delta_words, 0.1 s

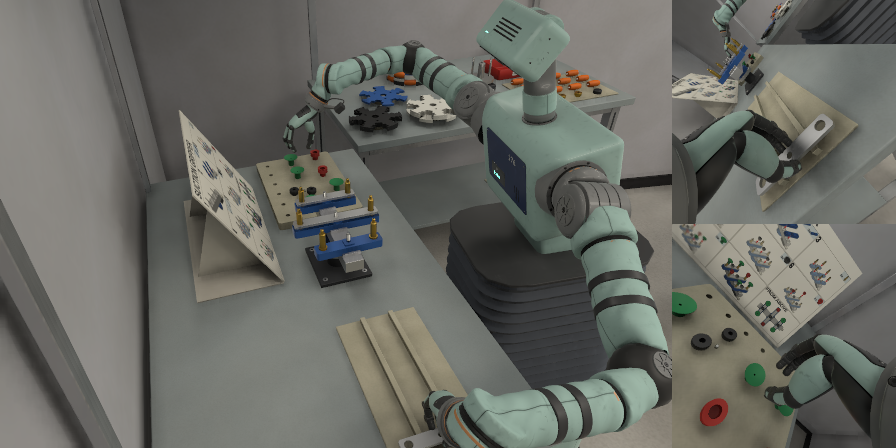R -117 661 1290, 0 100 0, -95 0 -30, 27, tips 13 20 104, 18 60 106, 3 59 105. L 144 746 465, -2 100 3, 30 3 -95, 19, tips 13 -24 104, 18 -55 105, 3 -56 105. Base. Camera 750, -2 58 81, 100 3 0

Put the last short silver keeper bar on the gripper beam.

R right 0 close 1t500500500m500500500 L right 0 tipaway 0 close 15t501487496i500510497m500506498 B500500500
